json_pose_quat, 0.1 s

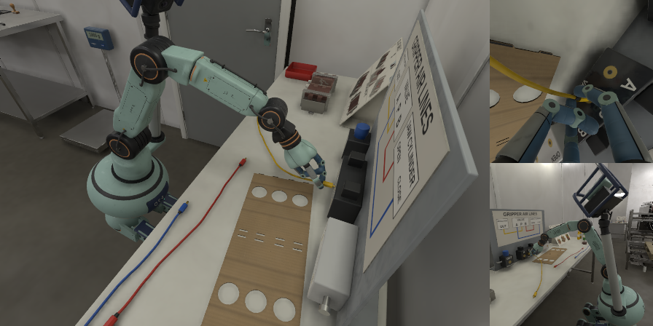R 672 39 56, 63 -1 -77, 77 1 63, 21, tips 0 28 102, 11 7 147, -13 7 148. Base. Camera 678 -542 618, -29 68 -67, 92 40 1
{"arm": {"position": [0.672, 0.039, 0.056], "rotation": [0.241, 0.664, 0.667, 0.236], "gripper": 0.021, "thumb": [0.000, 0.028, 0.102], "index": [0.011, 0.007, 0.147], "middle": [-0.013, 0.007, 0.148]}, "base": [0.000, 0.000, 0.000]}

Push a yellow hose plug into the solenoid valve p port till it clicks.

{"arm": {"gripper": 0.003, "thumb": [0.000, 0.028, 0.101], "index": [0.002, 0.002, 0.144], "middle": [-0.001, 0.001, 0.144]}}
